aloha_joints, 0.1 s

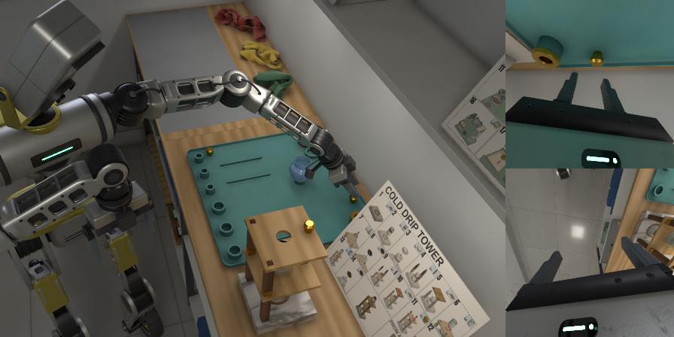R joints 105 11 -75 86 -76 109 -101, 403 4 361, 0 0 -100, 0 100 0, 110. L joints 60 80 -86 55 81 -31 31, 431 738 75, 44 42 -79, -69 72 0, 44. Torso joints 437. Base. Camera 1059 -234 1205, -54 48 -69, 63 77 4
[1.047, 1.393, -1.507, 0.963, 1.422, -0.542, 0.532, 0.40, 1.836, 0.187, -1.304, 1.496, -1.321, 1.897, -1.756, 1.00, 0.437, 0.000, 0.000, 0.000]

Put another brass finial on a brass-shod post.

[1.038, 1.371, -1.521, 0.951, 1.329, -0.538, 0.681, 0.40, 1.835, 0.187, -1.304, 1.496, -1.322, 1.897, -1.757, 1.00, 0.437, 0.000, 0.000, 0.000]
